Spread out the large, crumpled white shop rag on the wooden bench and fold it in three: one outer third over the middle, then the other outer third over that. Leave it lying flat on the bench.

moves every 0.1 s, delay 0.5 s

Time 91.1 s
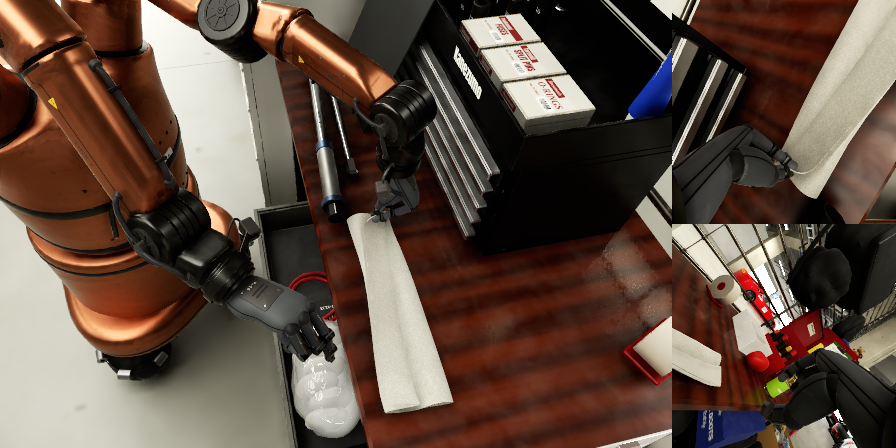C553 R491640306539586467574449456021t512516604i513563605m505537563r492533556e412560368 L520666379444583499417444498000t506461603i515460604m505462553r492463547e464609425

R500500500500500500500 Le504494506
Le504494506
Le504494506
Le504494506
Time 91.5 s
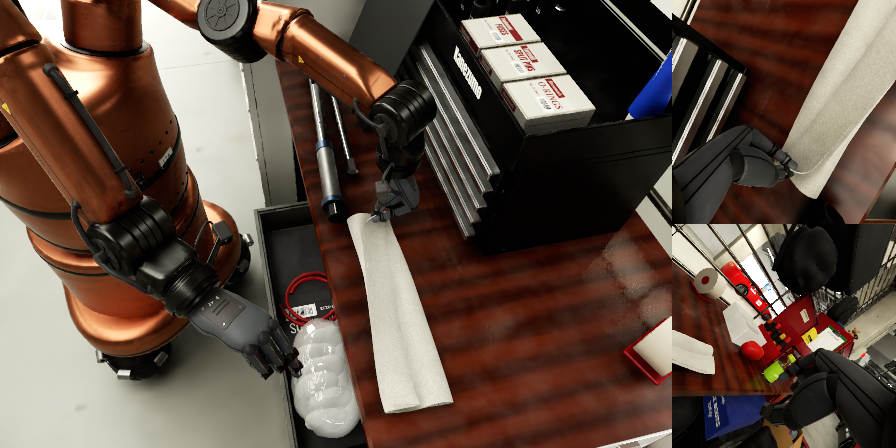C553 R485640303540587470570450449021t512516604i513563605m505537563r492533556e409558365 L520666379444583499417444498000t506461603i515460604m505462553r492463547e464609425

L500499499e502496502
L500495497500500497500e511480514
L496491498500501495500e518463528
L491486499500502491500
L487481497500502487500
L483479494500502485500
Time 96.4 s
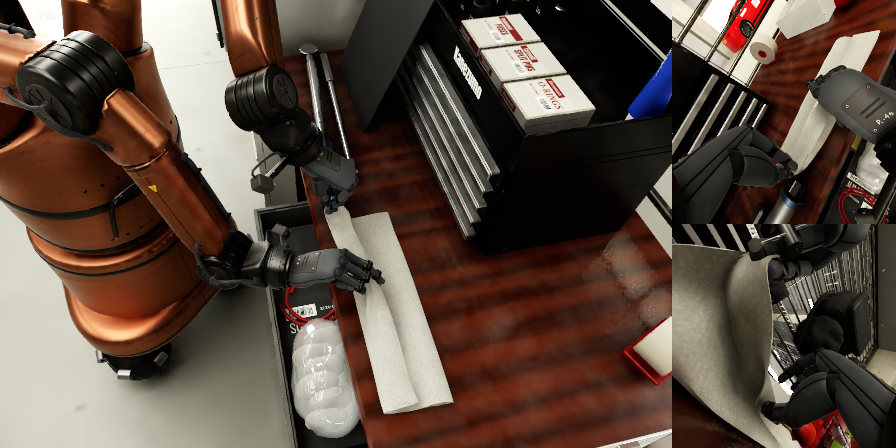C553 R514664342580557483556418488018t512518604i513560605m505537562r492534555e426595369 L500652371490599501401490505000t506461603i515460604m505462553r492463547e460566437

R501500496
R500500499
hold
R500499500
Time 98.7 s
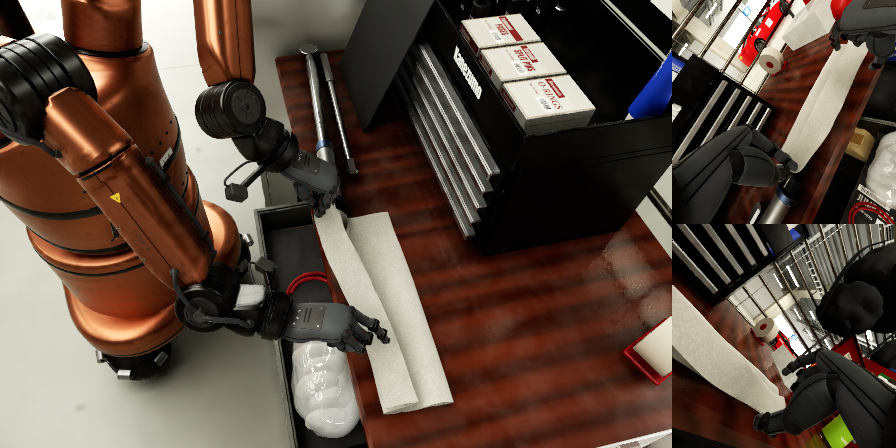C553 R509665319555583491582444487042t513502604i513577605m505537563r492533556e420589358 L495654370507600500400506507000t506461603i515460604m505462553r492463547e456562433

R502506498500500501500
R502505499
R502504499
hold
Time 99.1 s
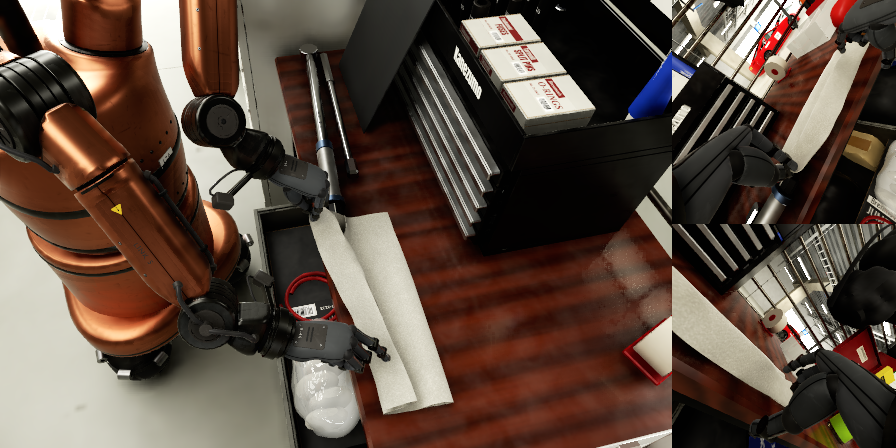C553 R509670316547588493587452488049t513498604i513581605m505537563r492533556e419594356 L493656370515599499402515508000t506461603i515460604m505462553r492463547e454563430

hold
hold
hold
hold
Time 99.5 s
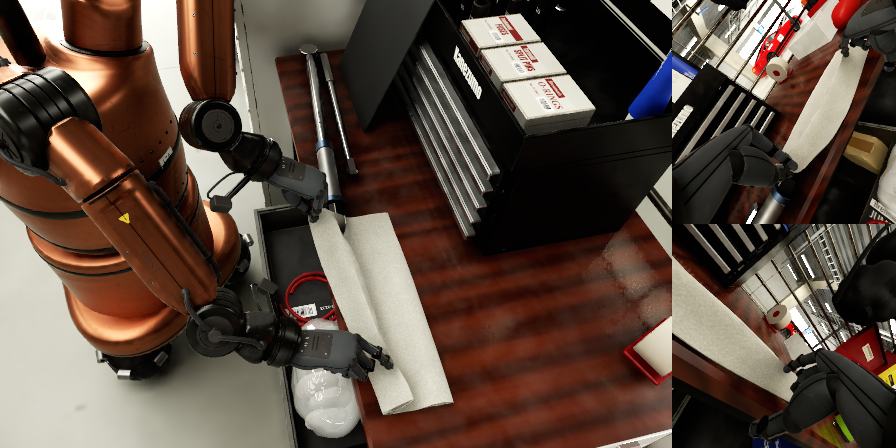C553 R510673315546588493588453488049t513498604i513581605m505537563r492533556e420597356 L493656370516599499402516508000t506461603i515460604m505462553r492463547e454563430

R497500500
R495500499
R495500499
R495501499
R495502499
R496503499
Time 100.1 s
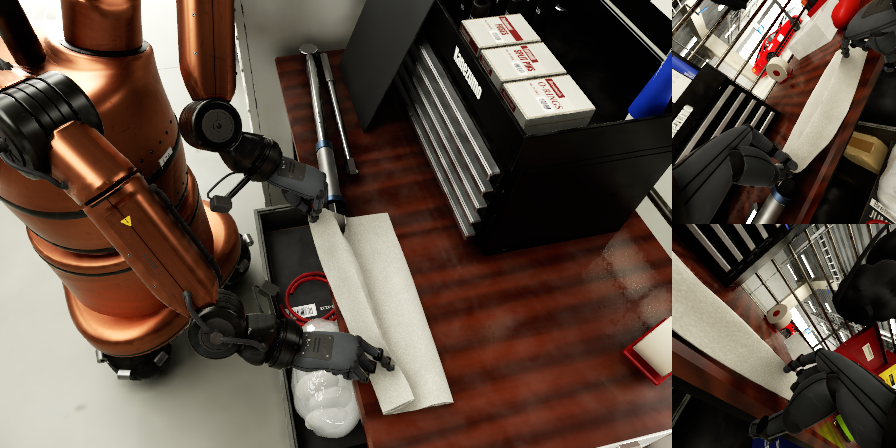C553 R510673315546588493588453488049t513498604i513581605m505537563r492533556e419597356 L493656370516599499402516508000t506461603i515460604m505462553r492463547e454563430

R498503500
R499504500
R500504500
R500504500
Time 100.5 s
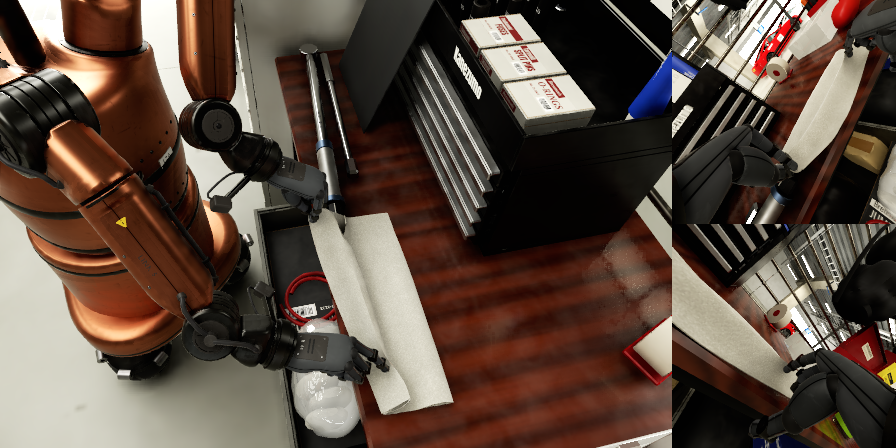C553 R508674315546588493588453489049t513498604i513581605m505537563r492533556e419596355 L493656370516599499402516508000t506461603i515460604m505462553r492463547e454563430

R500504500
R500503500
R500503500
R500503500
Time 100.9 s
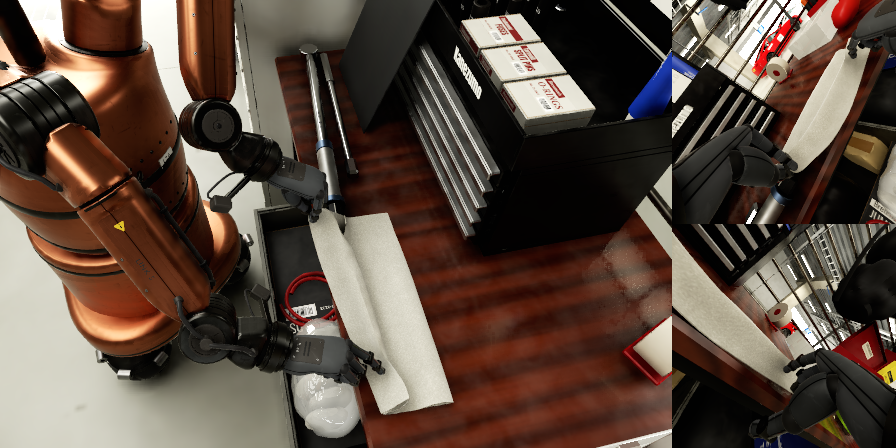C553 R507675314546588493588453488049t513498604i513581605m505537563r492533556e419597355 L493656370516599499402516508000t506461603i515460604m505462553r492463547e454563430

R500503500
hold
R500500500
hold
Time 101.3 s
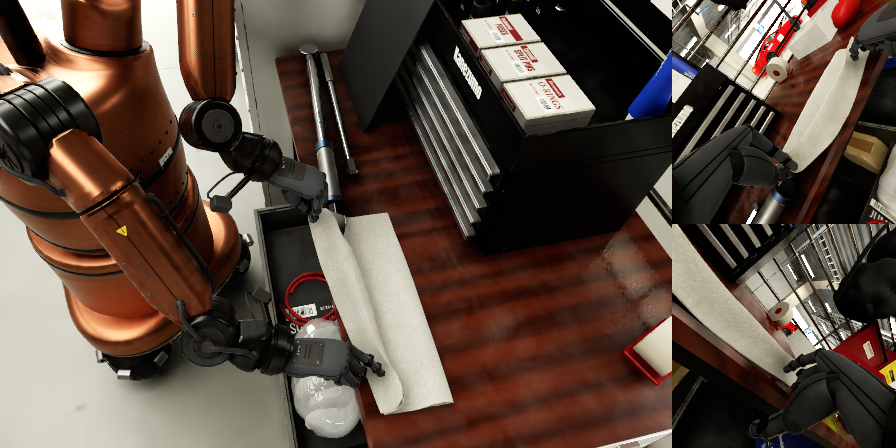C553 R507677314546588493588453488049t513498604i513581605m505537563r492533556e419599355 L493656370516599499402516508000t506461603i515460604m505462553r492463547e454563430

Ri500498501
hold
hold
hold
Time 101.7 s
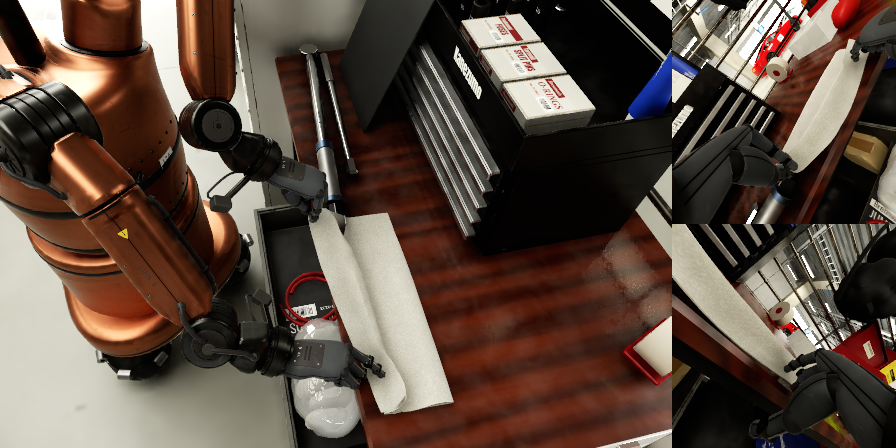C553 R507678314547588493587453488049t513498604i513582605m505537563r492533556e419600355 L493656370516599499402516508000t506461603i515460604m505462553r492463547e454563430

hold
R499500500501500502500i500498500
R498499500501500505500
R497500500500500505500
R494501499500500503500i500497501
R492501498i500496501
R492502498
R492503498500500498500i500495501
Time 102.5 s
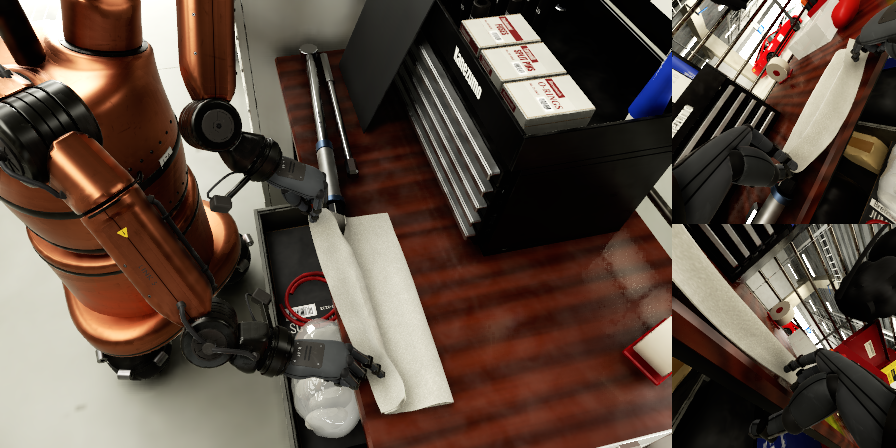C553 R507677314544590494589456488049t512498604i513582605m505537563r492533556e419599355 L493656370516599499402516508000t506461603i515460604m505462553r492463547e454563430

R491503498500500496500i500494501
R491502498500500496500
R492501498
R492501498
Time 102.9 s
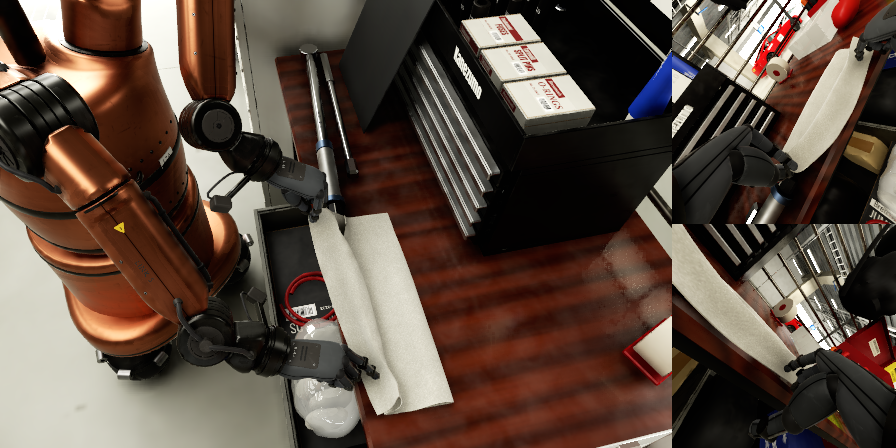C553 R504678314542591494590458488049t512498604i512583605m505537563r492533556e419597355 L493656370516599499402516508000t506461603i515460604m505462553r492463547e454563430

R491501498
R493501498
Ri501495500
R499501500
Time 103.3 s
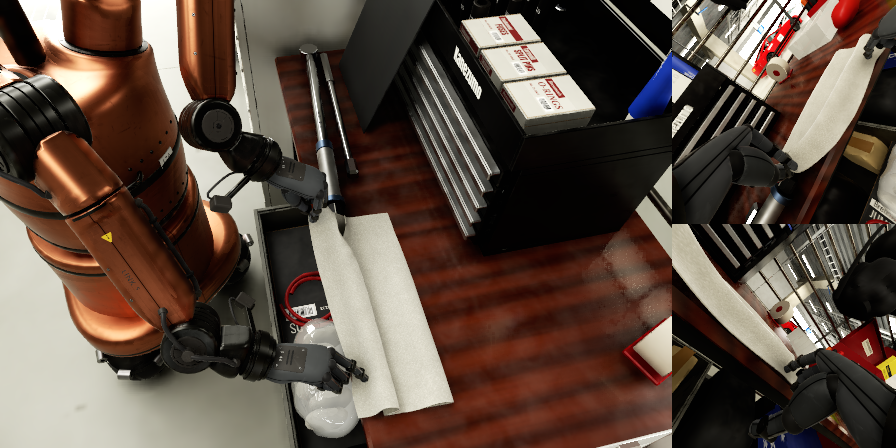C553 R501678313547588494588453489049t512498604i512581605m505537563r492533556e417596353 L493656370516599499402516508000t506461603i515460604m505462553r492463547e454563430

hold
Ri500496501
Rt500502500i500495501
R501501500499500498500t500504501i500493501m500500499
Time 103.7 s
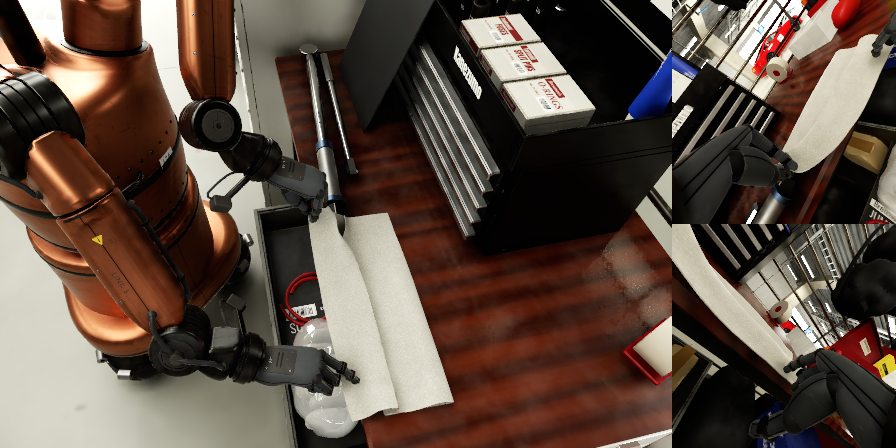C553 R498678312547588494588453489048t512498604i513581605m505537563r492533556e416595352 L493656370516599499402516508000t506461603i515460604m505462553r492463547e454563430

R502502499499500493500t500508501i500489501m500500498r500501498
R502502499499500491500t500511501i500486501m500500497r500500497
R502503500499500490500t501511500i501486500m500500497
R503504500499500490500t500506500i501490500m500500497r500500498
R503504500499500490500t500507499i501489499m500500497r500500498
R504504500499500490500t500498499i500502499m500500504r500500503
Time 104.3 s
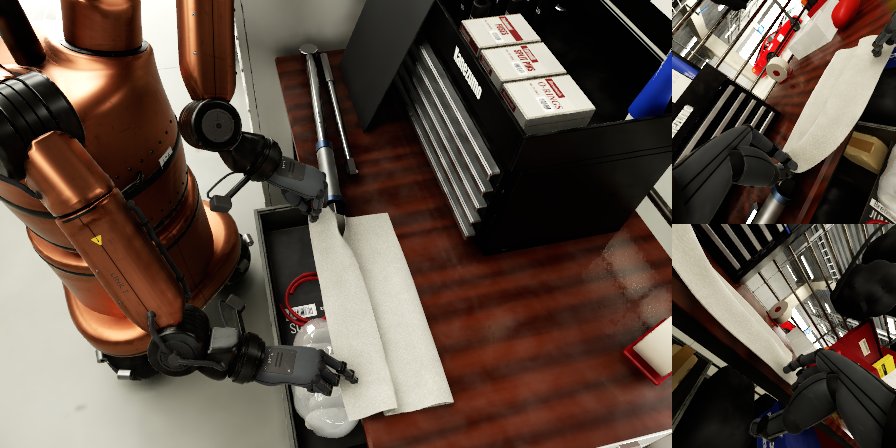C553 R499678312549587493586450489045t513500605i513578605m505537562r492533556e416596351 L493656370516599499402516508000t506461603i515460604m505462553r492463547e454563430

R504504500499500490500t500500499i500496499m500500504r500500503
R503503501499500490500t500498500i500499500m500500504r500500503
R503501500499500490500t500501500
R504501500499500490500t500502500i501497501
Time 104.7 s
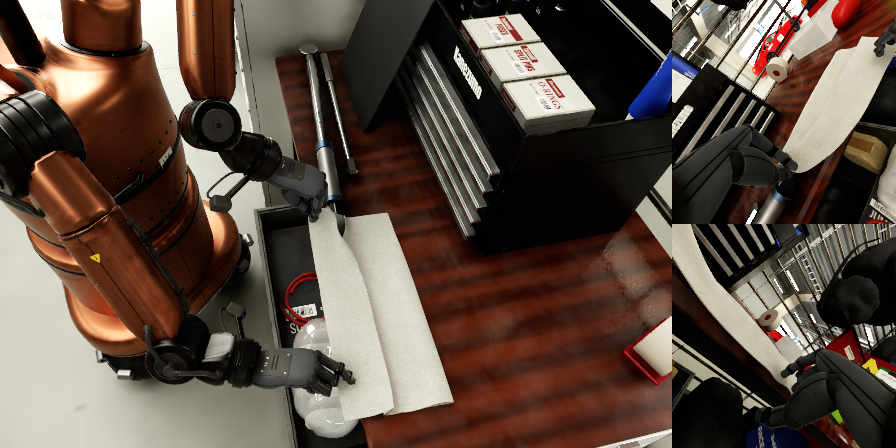C553 R500678312564577492576436490028t513512605i513569606m505537558r492534552e415602350 L493656370516599499402516508000t506461603i515460604m505462553r492463547e454563430

R504501500498500490500t500507499i501492500m500500499r500500499
R503500500499500492500t500505500i500495500m499500500r500501500
R502498500t500504500i500495500
R502497500t500503500i500495500m500500501r500500501
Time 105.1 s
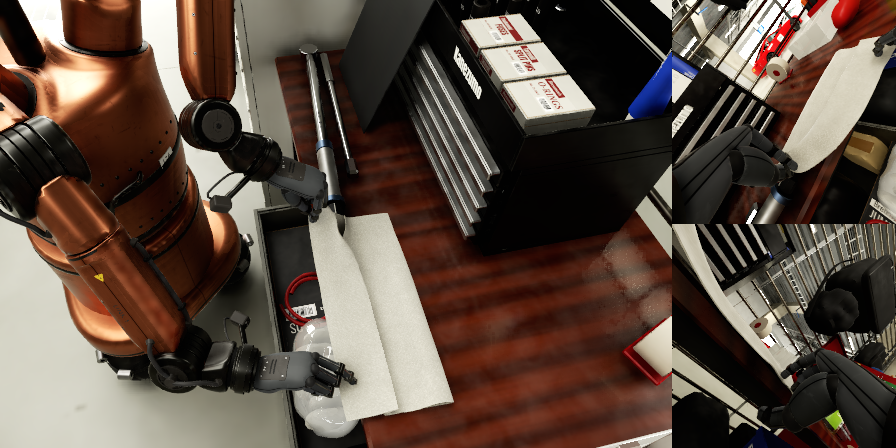C553 R502679312574566490566425491028t513512605i512569605m505536562r492534555e414610349 L493656370516599499402516508000t506461603i515460604m505462553r492463547e454563430

R502496500t500503500i500495500
R501495500t500503500i500494500
R500495500t500503500i500494500
R499495499t499503500i500494500
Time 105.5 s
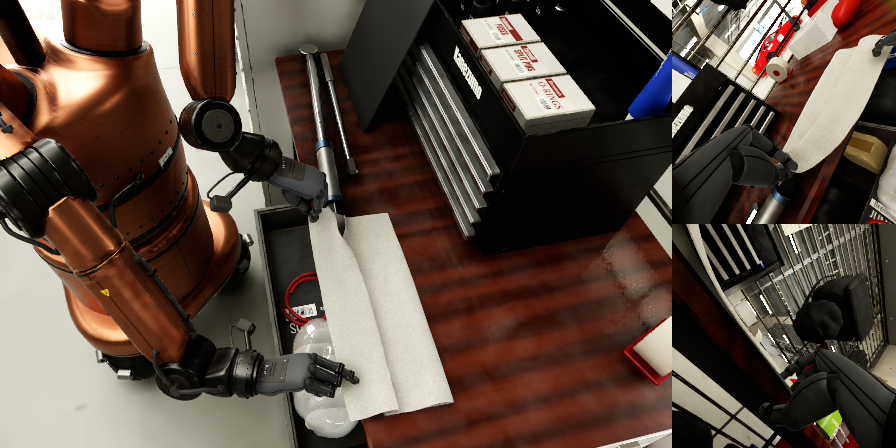C553 R503679312581558490557418492022t513517604i513565605m505536562r492534555e413617349 L493656370516599499402516508000t506461603i515460604m505462553r492463547e454563430

R499496499t499504500i500494500
R499497499t500499500
R499497499t501504499i501494498m500500499r500500499
R499497499t500504500i500495500m500500499r500500499
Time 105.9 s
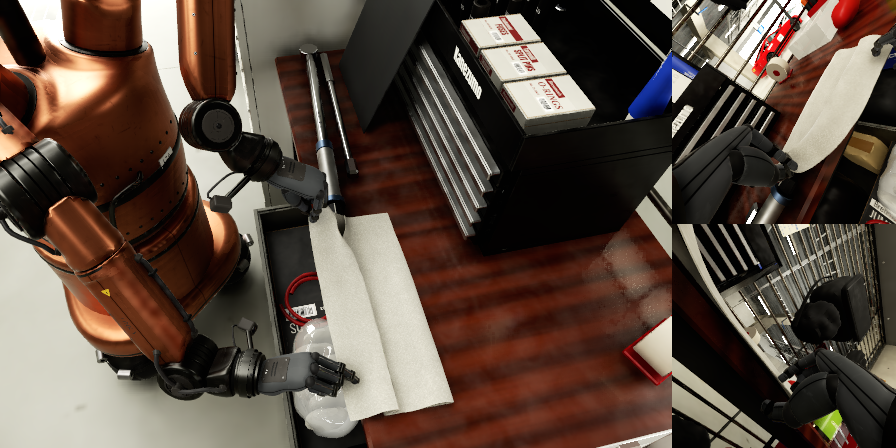C553 R504677312581558490557418492015t513520604i513559606m505536563r492534556e413615348 L493656370516599499402516508000t506461603i515460604m505462553r492463547e454563430

R501497500i500496500r500500499
R502497500t499503501i500497501r500500501
R502497500t500504500i501495500m500500501r500500501
R501497500t500505500i501495500
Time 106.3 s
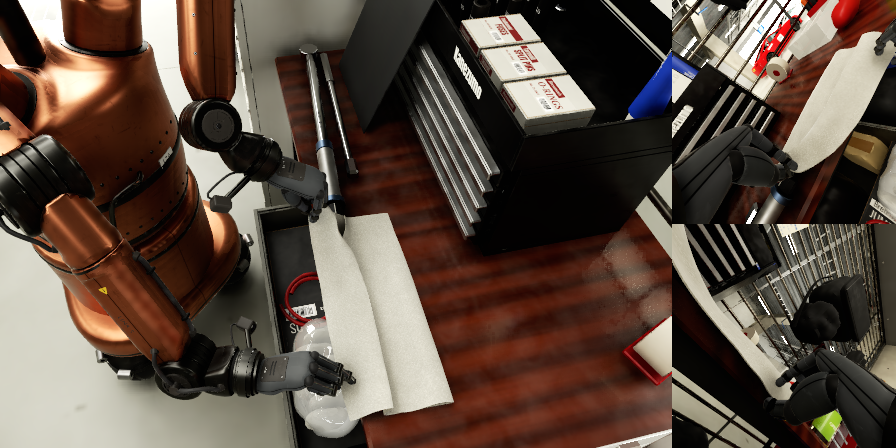C553 R503676311581558490557418492010t513522604i513553606m505536563r492534556e413614348 L493656370516599499402516508000t506461603i515460604m505462553r492463547e454563430

Rt500505500i501494499
Rt500505500i501494499
Rt500506500i501494498
Rt500507499i501494498
